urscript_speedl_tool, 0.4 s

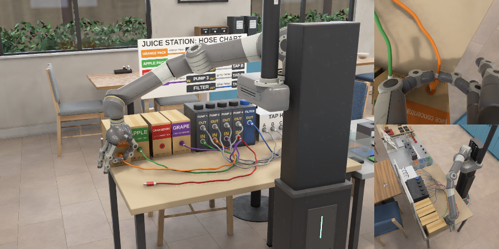R -303 661 1681, 2 99 14, -81 10 -58, 6, tips 0 -17 158, 30 94 177, 0 13 161, -30 94 177. Base. Camera 1508, -1 29 96, 100 2 0

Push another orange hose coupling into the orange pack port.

speedl(in_tool([-0.015, -0.007, -0.009, 0.01, -0.10, 0.05]), a=5)
rq_move(255)
set_thumb([0.000, 0.002, -0.002])
set_index([0.000, 0.000, 0.000])
set_middle([0.000, -0.002, -0.001])
set_ring([0.000, 0.000, 0.000])
set_base([0.000, 0.000, 0.000])
